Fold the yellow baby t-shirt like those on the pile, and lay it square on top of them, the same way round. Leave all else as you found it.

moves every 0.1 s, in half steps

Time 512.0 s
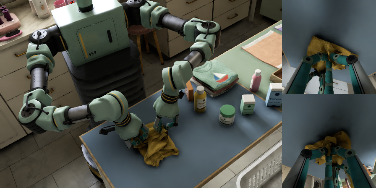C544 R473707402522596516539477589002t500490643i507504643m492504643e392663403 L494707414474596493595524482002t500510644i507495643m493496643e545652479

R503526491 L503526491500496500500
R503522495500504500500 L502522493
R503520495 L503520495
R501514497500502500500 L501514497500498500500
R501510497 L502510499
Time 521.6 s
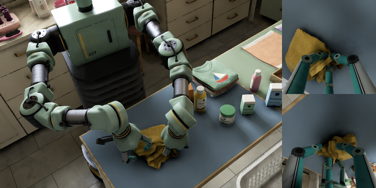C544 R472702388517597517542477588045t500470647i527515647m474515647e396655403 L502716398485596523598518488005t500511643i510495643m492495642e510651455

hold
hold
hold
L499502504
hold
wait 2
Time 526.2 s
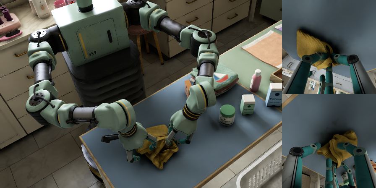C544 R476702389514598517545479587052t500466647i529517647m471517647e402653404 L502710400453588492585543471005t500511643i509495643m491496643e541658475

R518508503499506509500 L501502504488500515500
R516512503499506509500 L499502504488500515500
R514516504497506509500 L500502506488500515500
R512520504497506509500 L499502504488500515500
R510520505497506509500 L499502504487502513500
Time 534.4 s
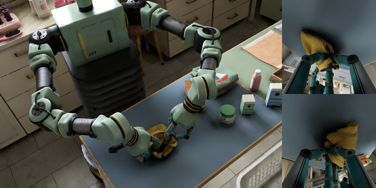C544 R483706391535589528528461588003t500490643i508504642m491504643e399664405 L501705402450586487583543465005t500511643i509495643m491496643e545658479

R492484509 L494488506503502491500
R494486508 L494490506504502492500
hold
hold
hold
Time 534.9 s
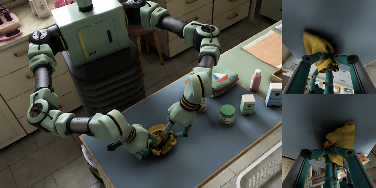C544 R482704392536589529528461588003t500490643i508504642m491504643e398664404 L501704403454588489585540465005t500511643i509495643m491496643e544655478

hold
R497496503499496498500 L499496503498502501500
R497494503499494496500 L499494503497504503500
R497492503499490492500 L499492504493508504500
R497490503498488488500 L497490505491510505500
R495488504499484484500 L498488507488514508500m525513481
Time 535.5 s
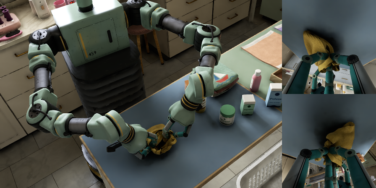C544 R482703393538588530521460589003t500490643i508504642m491504643e397664404 L501703403452587488582540460005t500511643i509495643m491496643e545655479

R494486506498480482500 L497486505486516509500
R494484506497476480500 L498486507482518510500
R492482507496474476500 L496484508479520511500
R492480507496474474500 L497482511477520512500
R492480509495474472500 L496480512475520513500
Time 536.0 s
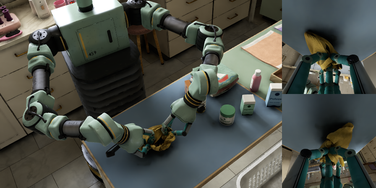C544 R481700394545582535500461592003t500490643i508504642m491504643e393666404 L500700404444581484573540444005t500511643i509495643m491496643e548658482

R491480511494474470500 L496478512475520513500t500482489
R491480511494474468500 L496480514472520511500
R489478512494474468500 L494480515472520511500
R489478512492474469500i477487482 L497480516470518510500
R490478514491476467500 L493480517470518510500
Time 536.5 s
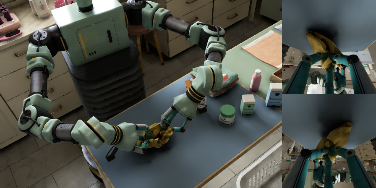C544 R480696396555573541476468591003t500490643i507504642m491504643e388670404 L499697406435573477562532428005t500511643i508495643m491496643e551662488

R490478514491478467500 L495480516470516510500
R488480515491480467500 L493480517470516510500i477514482
R488478515489482468500 L494480519468514511500
R487480517489486468500 L492478520467512509500m526513480
R487480519489488468500 L492480522467512509500
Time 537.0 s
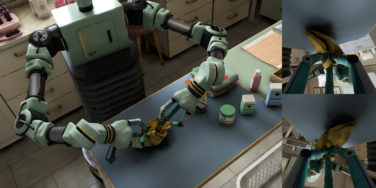C544 R479692398565562543458481589003t500490643i507504642m490503643e381675405 L498693409428562469552519417005t500511643i508495643m490497643e555667495

R486480522487488468500 L491478522466510507500
R486480522487490468500 L491478524466510507500
R485478520485490469500 L489478525466510505500
R486478522484492470500 L489478525465510503500
R484476522482492472500 L489476525466508501500
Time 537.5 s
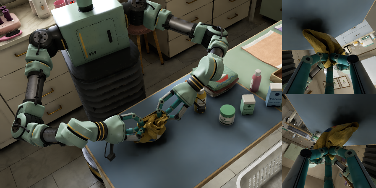C544 R476688402574552543450500587003t500490643i507504642m490503643e374682407 L496689413424552461546500411005t500511643i507495643m490497644e557672503

R486476522480492473500 L491476524466508499500
R486476522480490473500 L492476526466508499500
R487474523478490472500t500518489 L492474526465510497500
R487474525476488472500e485528513 L492474526465510495500t500481489
R487472525476490472500 L490472527464508493500
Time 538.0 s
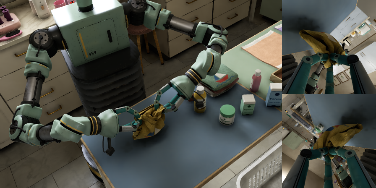C544 R474683407580543541447523581003t500490643i507504642m490503643e369687409 L494684418422543454540478411005t500511643i507494642m489497644e559676509

R487472525477490476500i477486482m526488480 L491472528466508492500
R489470525478492478500 L492470528468506494500
R489468525479494482500 L492468528473504494500i478515482
R491466524482496485500 L494466527478502492500
R493464523484498489500 L494464525483500493500m528512479
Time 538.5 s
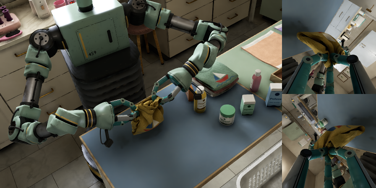C544 R473678411584538538448541574003t500490643i506505642m490502643e366690411 L493678423423538448536459416005t500511643i506494642m489497644e561677516

R496462525487498492500 L496462527487500494500
R498460524490500495500t500519488 L498460526490498495500t500481488
R499460523492500496500 L500460525492498496500
R501462523495502497500 L503462522494498496500
R503464520495502497500 L505464521m528512479
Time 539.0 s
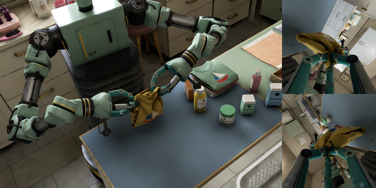C544 R473670415586537536449548572003t500490643i506505642m490502643e366687410 L493671427425537445535452420005t500511643i506494642m489498644e563673520

R504466518 L504468520497498497500
R503470516 L504472518
R502476512 L502476512
R501482510 L501480510500498500500
hold
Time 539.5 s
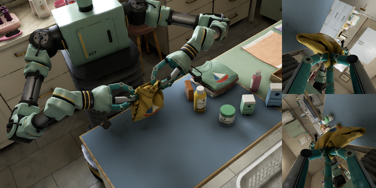C544 R474666418586537535450549571003t500490643i506505642m490502643e367685409 L494666429426537444536451420005t500511643i506494642m489498644e564670522

hold
R499496503
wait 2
R499496504 L501496504
R503494508 L504494507
R508490512500502500500 L508490512
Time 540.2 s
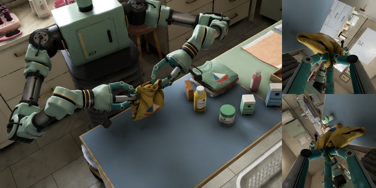C544 R474665418586537535450549571003t500490643i506505642m490502643e368685409 L495665430426537443536451421005t500511643i506494642m489498644e565670523

R512486517 L512488517500498500500
R518484521 L516484522
R523482524 L522482527
R527480529499502498500 L527478529500498500500
R532478532 L530478532499496498500
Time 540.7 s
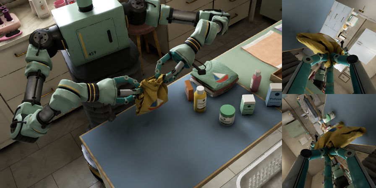C544 R479662423587537534451549572003t500490643i506505642m490502643e372683408 L499663434427537442538452421005t500511643i506494642m489498644e566668528

R535476535 L533476535
R537476536 L535476537499496498500
R540476537 L540478537
R542480539500502500500 L542480537498498501500
R544482538 L544482538500498500500
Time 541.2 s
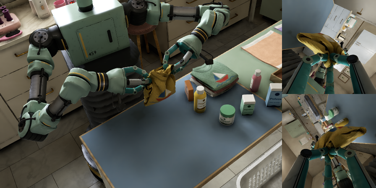C544 R487658430587537533452549573003t500490643i506505642m490502643e381681407 L507659441429537440539451422005t500511643i506494642m489498644e567665537

R546486537500500500500 L544484538500498500500
R547486535 L546488535500498500500
R549488534 L547490535
R549490534 L549492534500498500500
R551492533500498500500 L549492534
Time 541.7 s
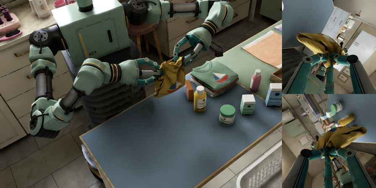C544 R497656437587537533451549572003t500490643i506505642m490502643e392679407 L517657448430537439541451423005t500511643i506494642m489498644e567662547

R551492533 L549492534500498500500
R552492535 L549492534
R552494535 L549492534
R553494533497498499500 L551492533500498500500
R553494531 L551494533
